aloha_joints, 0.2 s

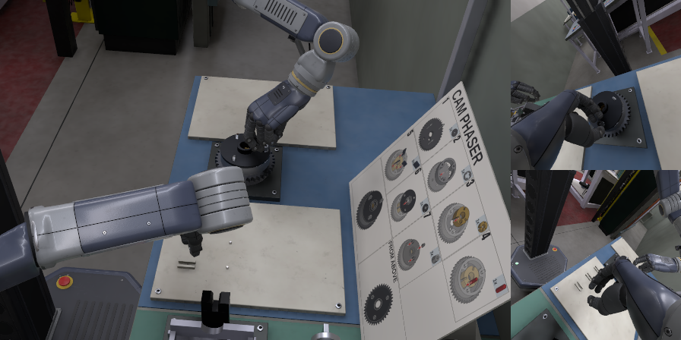R joints 68 68 -91 90 105 -87 -88, 388 -238 114, 0 0 -100, -34 94 0, 10, tips 15 35 125, 23 59 125, 6 60 125, -10 40 66, -21 39 60. L joints 8 70 -81 41 101 -100 -120, 488 55 78, 0 1 -100, 90 43 0, 13, tips 15 -33 124, 24 -61 125, 6 -61 125, -10 -41 62, -21 -39 58. Torso joints 705. Base. Camera 487 -793 802, -1 73 -69, 100 6 4
[0.137, 1.217, -1.407, 0.719, 1.758, -1.753, -2.103, 0.14, 0.015, -0.033, 0.124, 0.024, -0.061, 0.125, 0.006, -0.061, 0.125, -0.010, -0.041, 0.062, -0.021, -0.039, 0.058, 1.179, 1.181, -1.597, 1.576, 1.827, -1.511, -1.543, 0.10, 0.015, 0.035, 0.125, 0.023, 0.059, 0.125, 0.006, 0.060, 0.125, -0.010, 0.040, 0.066, -0.021, 0.039, 0.060, 0.705, 0.000, 0.000, 0.000]

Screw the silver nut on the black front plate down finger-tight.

[0.343, 1.127, -1.357, 0.966, 1.736, -1.536, -1.668, 0.14, 0.015, -0.033, 0.124, 0.024, -0.061, 0.125, 0.006, -0.061, 0.125, -0.010, -0.041, 0.064, -0.021, -0.039, 0.059, 1.181, 1.179, -1.598, 1.574, 1.825, -1.511, -1.546, 0.11, 0.015, 0.035, 0.125, 0.023, 0.059, 0.125, 0.006, 0.060, 0.125, -0.010, 0.040, 0.065, -0.021, 0.039, 0.060, 0.705, 0.000, 0.000, 0.000]
